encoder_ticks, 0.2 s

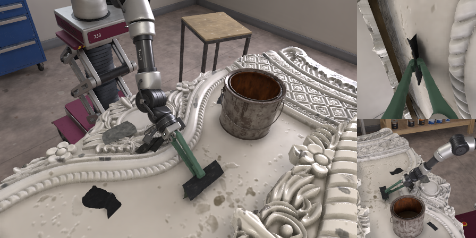R joints 6 81 -16 64 -22 -30 -59, 880 -171 751, 88 -6 -47, -47 2 -88, 1. Torso joints 180. Camera 1153 -535 1370, -52 52 -67, 69 73 3
2116,2964,1867,2774,1796,1703,1376,1,180

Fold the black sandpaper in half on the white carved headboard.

2116,2974,1866,2766,1800,1701,1375,0,180
